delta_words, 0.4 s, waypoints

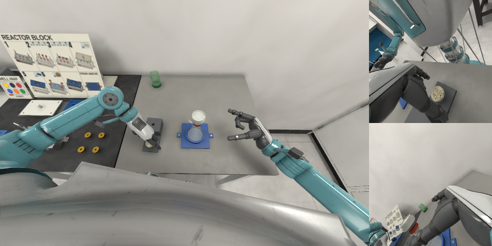R 169 385 227, -98 0 19, 19 0 98, 72, tips 15 -13 123, 15 104 124, 6 44 74. L -151 490 202, 0 100 0, -85 0 53, 63, tips 15 6 125, 15 -101 125, 6 -44 74. Base. Head 11 59. Camera 538, 0 86 51, 100 0 0

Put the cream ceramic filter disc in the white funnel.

R right 0 close 1t500500500i500501500m500499501 L down 22 away 1 tipaway 0 close 26t501481486i501520487m500500500 B500500500
